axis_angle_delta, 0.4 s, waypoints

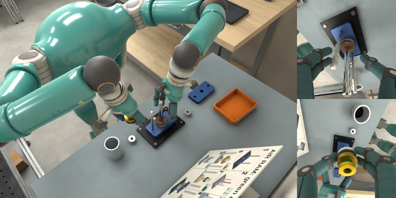R 483 -113 187, -6 23 -97, -97 -26 0, 30, tips 0 -24 145, 12 23 146, -12 23 146. L 483 13 97, -12 -24 -96, 91 -42 -1, 56, tips 0 37 145, 12 -36 147, -12 -36 146. Base. Camera 807 -303 749, -48 38 -79, 66 75 -4

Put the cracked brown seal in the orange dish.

right position: 0.0 -0.9 0.0; rotation: -0.89 0.45 0.08 0.3; gripper: 1.6; thumb: 0.0 0.6 -0.2; index: 0.0 -0.5 -0.1; middle: 0.0 -0.5 -0.1
left position: -0.1 -0.9 -3.8; rotation: -0.88 -0.31 0.35 0.3; gripper: 5.7; thumb: 0.0 0.1 0.0; index: 0.0 0.0 0.0; middle: 0.0 -0.1 0.0
base: 0.0 0.0 0.0
